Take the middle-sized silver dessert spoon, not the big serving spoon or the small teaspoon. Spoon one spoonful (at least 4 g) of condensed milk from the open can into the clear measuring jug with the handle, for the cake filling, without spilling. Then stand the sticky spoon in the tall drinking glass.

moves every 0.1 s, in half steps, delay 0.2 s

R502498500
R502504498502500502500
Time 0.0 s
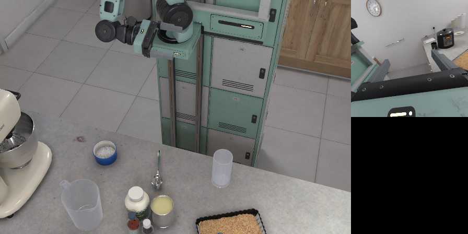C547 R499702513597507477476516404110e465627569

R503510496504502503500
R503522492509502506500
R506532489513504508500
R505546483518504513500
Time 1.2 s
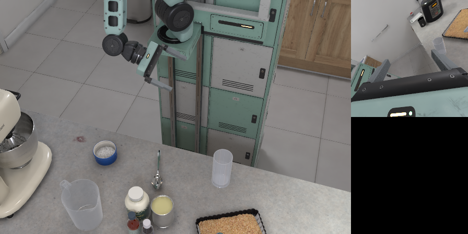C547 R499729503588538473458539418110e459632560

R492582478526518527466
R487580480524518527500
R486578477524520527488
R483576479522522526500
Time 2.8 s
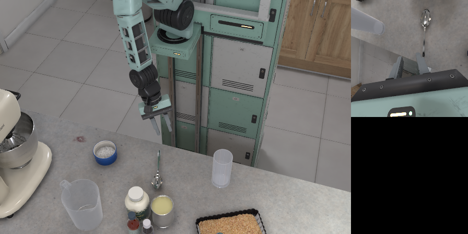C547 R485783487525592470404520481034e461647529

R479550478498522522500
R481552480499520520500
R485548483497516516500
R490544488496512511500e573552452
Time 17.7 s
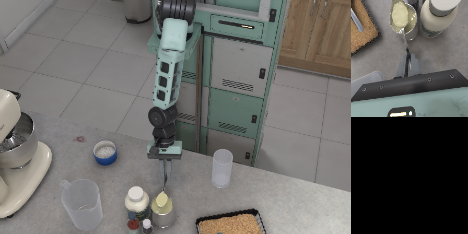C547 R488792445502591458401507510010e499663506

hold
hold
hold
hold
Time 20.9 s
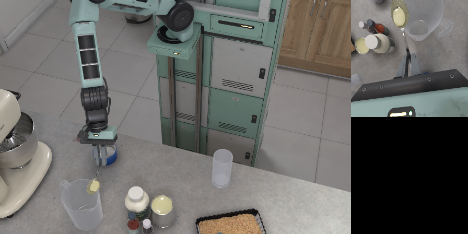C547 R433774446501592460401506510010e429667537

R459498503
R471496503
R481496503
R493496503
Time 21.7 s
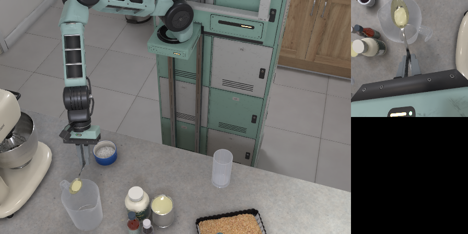C547 R421774447501592460401505510010e421673542

hold
R502498500500500500500
hold
hold
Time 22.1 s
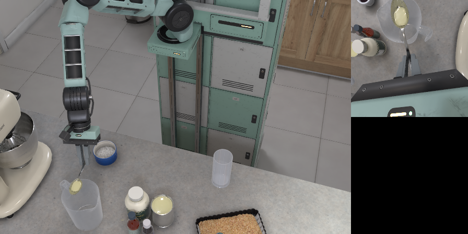C547 R421774447501592461401505510010e421673541

hold
hold
R504496503
hold
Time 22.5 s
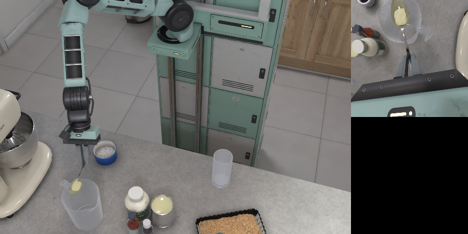C547 R421774447501592461401505510010e421673541

hold
hold
R502496500503500505500
R502496502506500509500
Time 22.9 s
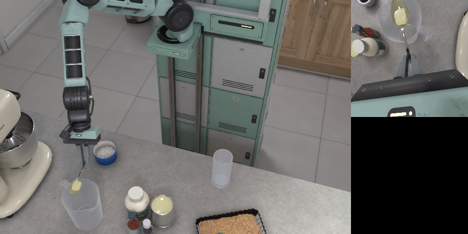C547 R421774447501592461401505510010e421673542

R502494502509500516500
R502492502515500521500
R502488500519500528500
R502488502522500534500
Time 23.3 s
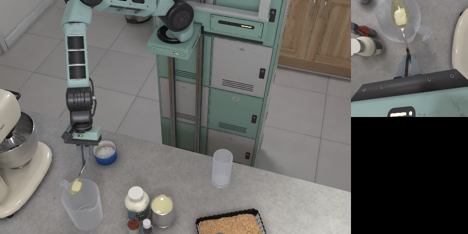C547 R421774447494593465401498510010e424671539

R504486503524500537500
R504486501526500537500
R504486499526500537500
R506486499524500537500
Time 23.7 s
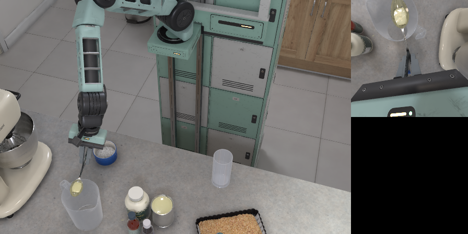C547 R421772447474594479403475508010e436666529

R508486499524500537500
R509486497524500537500
R511490496524502537500
R513490494524500537500
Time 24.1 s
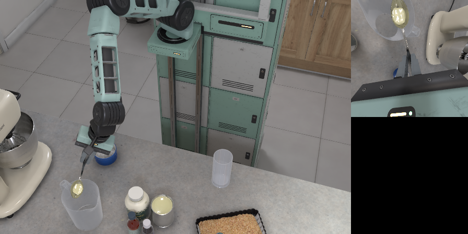C547 R421770447452587494412452502010e447666519

R513488494524500537500
R515488495526500535500
R516490493526500537500
R516492493524500537500
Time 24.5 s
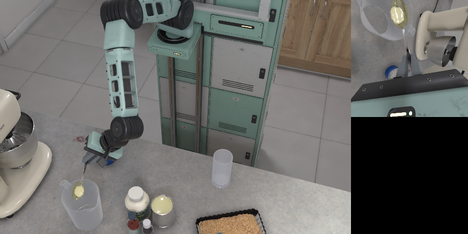C547 R423768445432573507426433493010e458671509

R516494493524500537500
R516492493524500535500
R516496493523500532500
R514494492518500527500
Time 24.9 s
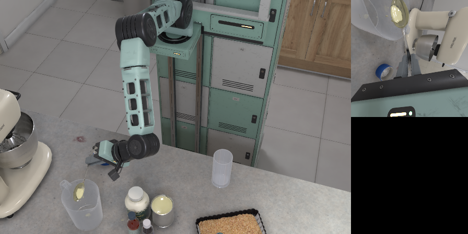C547 R426767443417553518444419480010e468680500

R511496496513500520500
R509496497510500514500
hold
hold
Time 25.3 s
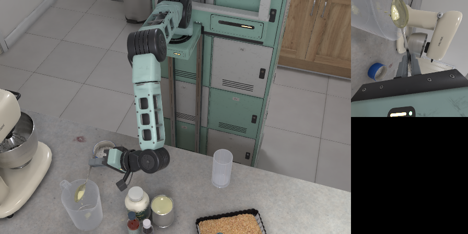C547 R428766442410536523458414471010e476690495

hold
hold
hold
hold
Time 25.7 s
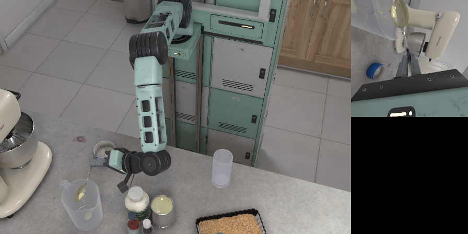C547 R428766442409534524460414469010e477692494

hold
hold
hold
hold
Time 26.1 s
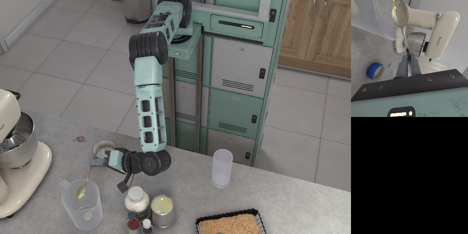C547 R428766442409534524460414470010e477692494

hold
hold
hold
hold
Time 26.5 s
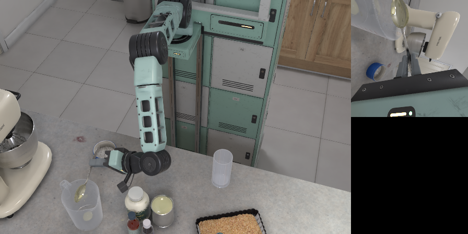C547 R428766442409534524460414470010e477692494

hold
hold
hold
hold
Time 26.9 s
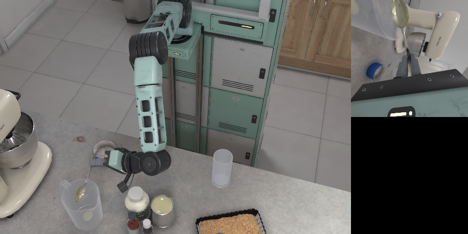C547 R428766442409534524460414470010e477692494

hold
hold
hold
hold
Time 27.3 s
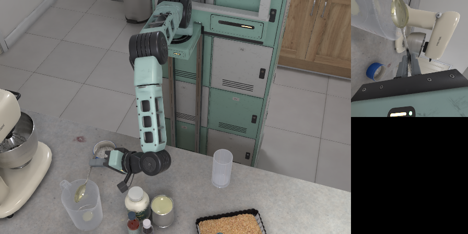C547 R428766442409534524460414470010e477692494

hold
hold
hold
hold
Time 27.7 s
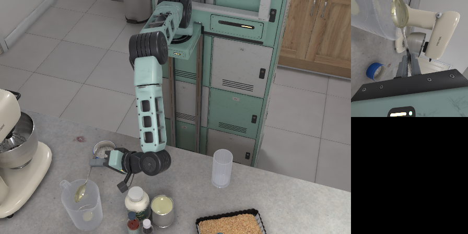C547 R428766442409534524460414470010e477692494

hold
hold
hold
hold
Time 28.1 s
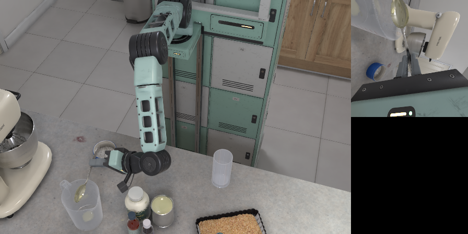C547 R428766442409534524460414470010e477692494

hold
hold
hold
hold
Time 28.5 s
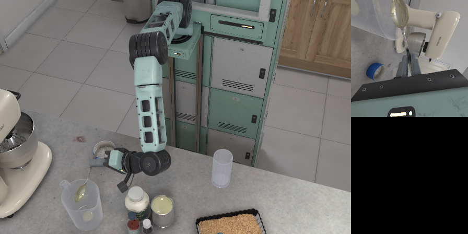C547 R428766442409534524460414470010e477692494

hold
hold
hold
hold
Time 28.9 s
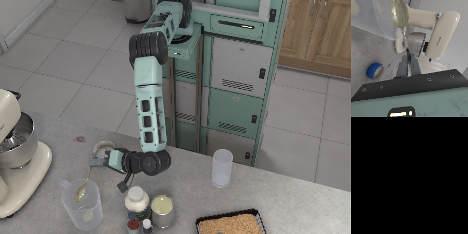C547 R428766442409534524460414470010e477692494

hold
hold
hold
hold
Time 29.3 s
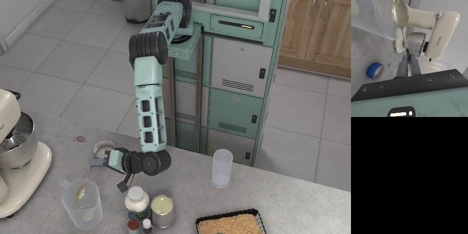C547 R428766442409534524460414470010e477692494

hold
hold
hold
hold
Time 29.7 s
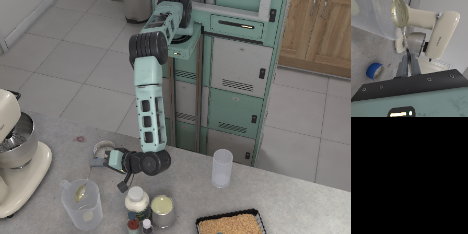C547 R428766442409534524460414470010e477692494

hold
R500490502496500497500
R499480504495500493500
R499468508492496486500
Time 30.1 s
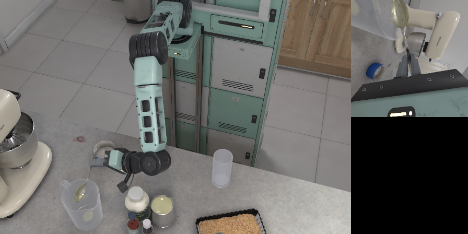C547 R428766442409534524460414470010e477692494

R500462510493492481500
R500460512494486475500
R502462514499482471500
R507466516505476472500
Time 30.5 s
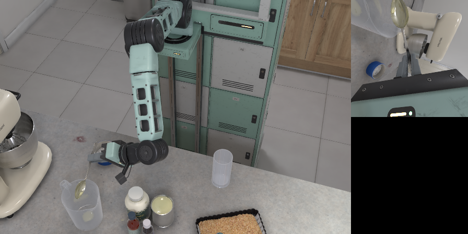C547 R428761443412544519452417471010e474683497

R518472515509472473500
R528476513512468476500
R536478514516468476500
R548480515518468479500
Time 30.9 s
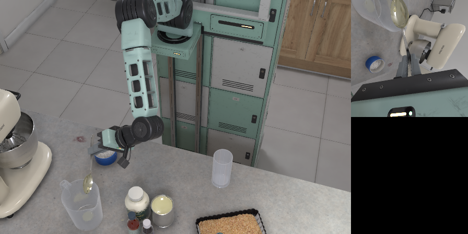C547 R430755446420559507444428460010e469668506

R558480514520468481500
R569480514521468485500
R577480513522468488500
R587482513524466490500
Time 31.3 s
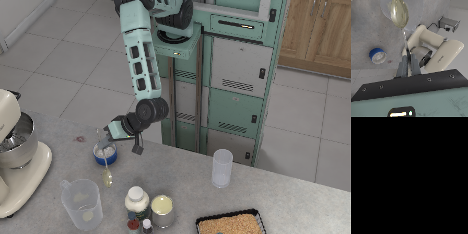C547 R439752448428569498446442439010e467659514

R595482513526466492500
R602484512525466496500
R606484510524468500500
R612484508526466504500
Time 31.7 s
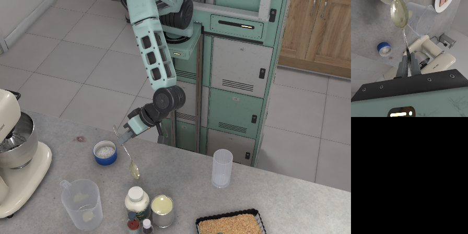C547 R456749450433574494459456420009e471653517

R614486508525468506500
R617488506525468508500
R617488506522468512500
R617488504522468516500
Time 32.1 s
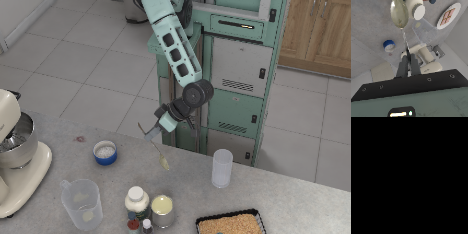C547 R477746452433573492479470407009e479652516

R617488504519468518500
R615492504519468520500
R611492505517470521500
R606494506516470525500
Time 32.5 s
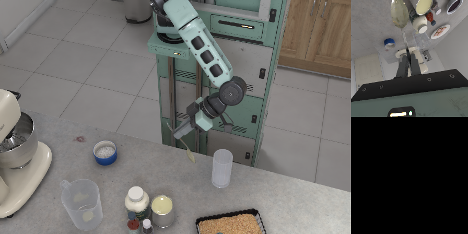C547 R499744452428568486503483401009e492655512

R601494505514470525500
R591496504510472524500
R578496506506476521500
R558498506503482517500
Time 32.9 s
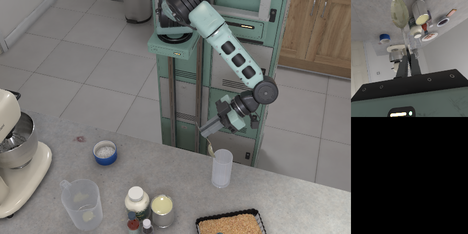C547 R519743453421557478524496403009e507661508

R539498507502488511500
R518498503501494506500
hold
R502498502
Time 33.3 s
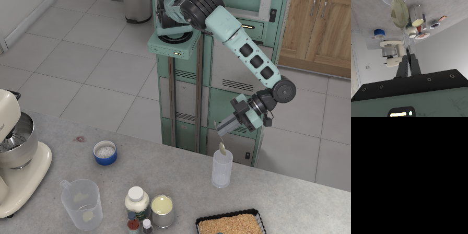C547 R530743454419550470535501406009e517665507

hold
hold
hold
hold
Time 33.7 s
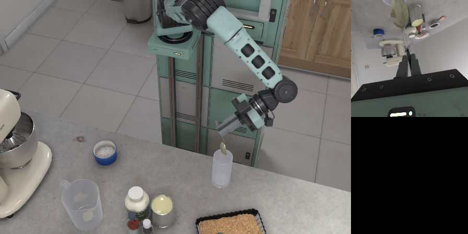C547 R530743454418549470536502407010e518665507

hold
R500506502
R500516502
R500532502
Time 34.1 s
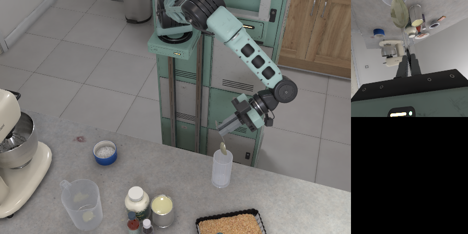C547 R530743454418549470535501407010e518665507

R502544502
R504558503
R504566503
R504572503
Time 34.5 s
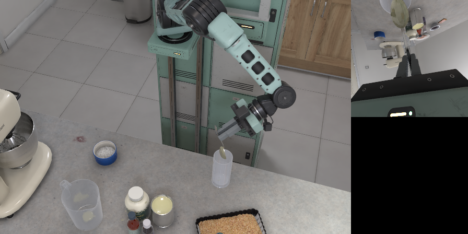C547 R530750454418549470535501406010e519668506

R505574505
R507570505
R507566505
R507558505
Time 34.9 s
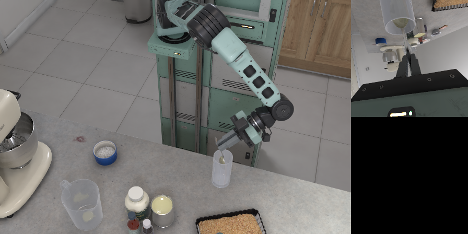C547 R531764454418549470535502406010e522677502

R507550505
R505538505
R504526503
R502514502
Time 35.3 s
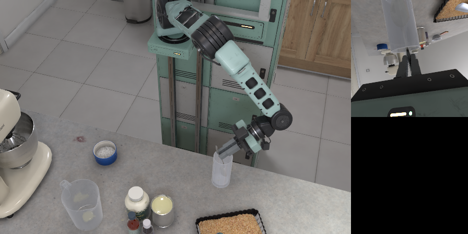C547 R532775455418549470535502406010e525686499

R502508502
hold
hold
hold
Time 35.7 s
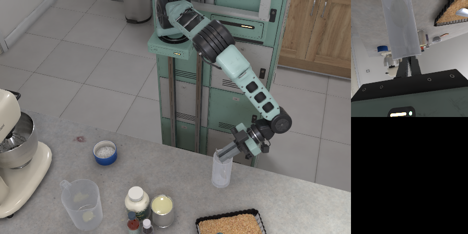C547 R532778455418549470535501407010e526689498

R500498502500500500514
R500498502500500500507
hold
hold
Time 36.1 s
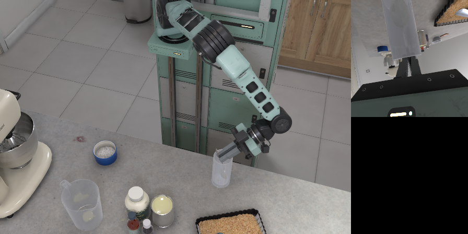C547 R532779455418549470535501407010e526689498

R504496503
R509492506
R519482509500500500504
R529472511
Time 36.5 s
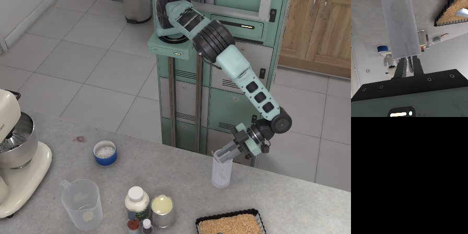C547 R533778455418549470535502407017e526689498

R536458514500500500522
R542446517
R546432518500500500540
R546422518500500500529
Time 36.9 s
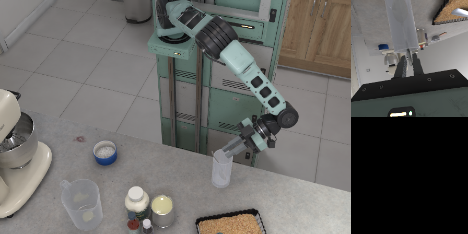C547 R538773457418549470536502407025e528687500

R538414515500500500540
R528408513500500500530e516440537
R521416510500500502514e514446535
R515434509e510460526
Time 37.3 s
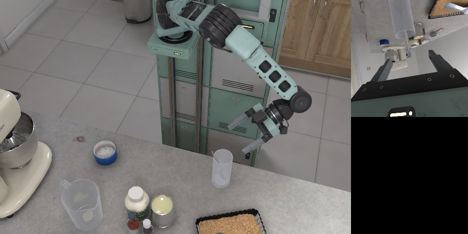C547 R546758460419550470536502407098e531679504

R507462505500502500500
R504482503
hold
hold
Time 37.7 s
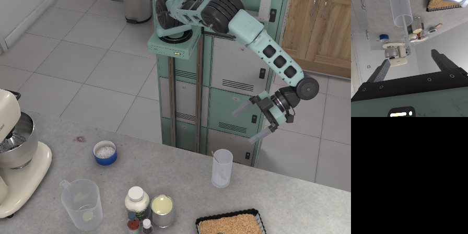C547 R549747461418550470535502406110e532670510

hold
hold
hold
hold
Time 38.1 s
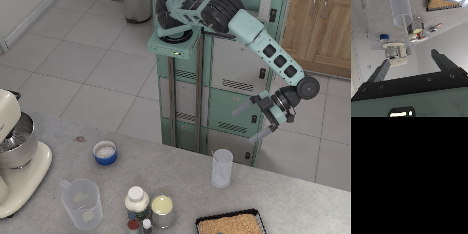C547 R549746461418550470535502406110e532670510

hold
hold
hold
hold
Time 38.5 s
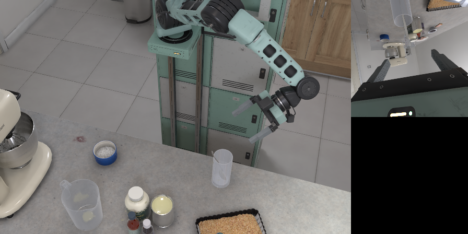C547 R549746461418550470535502406110e532670510

hold
hold
hold
hold
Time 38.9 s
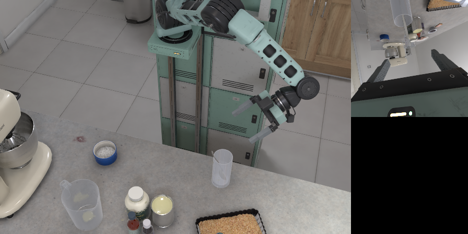C547 R549746461418550470535502406110e532670510

hold
hold
hold
hold
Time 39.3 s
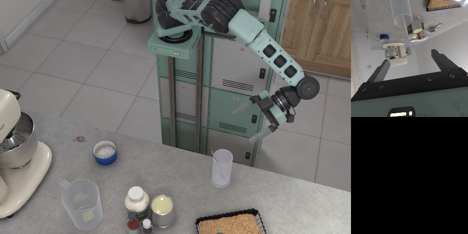C547 R549746461418550470535502406110e532670510

done
